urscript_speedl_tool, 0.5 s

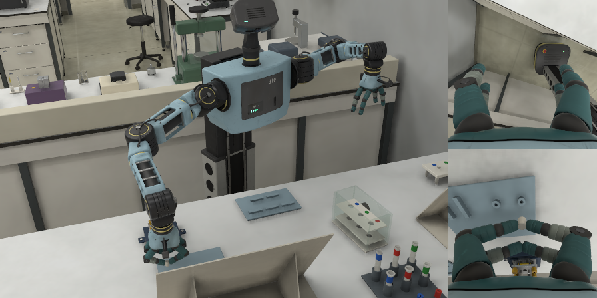R -200 937 1055, -3 99 13, -98 0 -18, 7, tips 19 -11 108, 19 11 108, -19 6 105, -19 -6 105. L 535 777 1732, 0 100 0, -81 0 -59, 112, tips 19 66 131, 19 -66 131, -19 -66 131, -19 66 131. Base. Camera 988, -2 48 88, 100 4 0

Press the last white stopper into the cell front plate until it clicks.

speedl(in_tool([-0.165, 0.028, 0.003, -0.21, 0.00, -1.49]), a=5) # right
rq_move(255) # right
set_thumb([0.000, 0.000, 0.000]) # right
set_index([0.000, 0.000, 0.000]) # right
set_middle([0.000, 0.000, 0.000]) # right
set_ring([0.000, 0.000, 0.000]) # right
speedl(in_tool([-0.001, 0.000, 0.000, 0.00, 0.00, 0.00]), a=5) # left
rq_move(0) # left
set_thumb([0.000, 0.000, 0.000]) # left
set_index([0.000, 0.000, 0.000]) # left
set_middle([0.000, 0.000, 0.000]) # left
set_ring([0.000, 0.000, 0.000]) # left
set_base([0.000, 0.000, 0.000])
